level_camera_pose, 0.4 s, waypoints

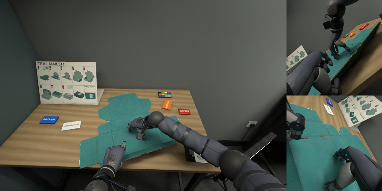R -35 644 428, -1 100 1, -81 -1 59, 81, tips 15 -1 124, 21 94 125, 4 96 126, -12 95 122, -27 93 108. L -93 606 290, 9 88 46, -17 47 -87, 25, tips 17 -19 107, 17 -73 107, 6 -44 74, -10 -40 66, -22 -39 60. Base. Camera 1521, 0 64 77, 100 0 0
R491661357499600501419499559081t500500500i500500500m500500500r500500500l500500500 L477652323509588546483547413025t500500500i500500500m500500500r500500500l500500500 B500500500

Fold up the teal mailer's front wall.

R492663357500600500419500559079t500502500m500499500l500503499 L476650324508589544483545412021t499496498i499500500
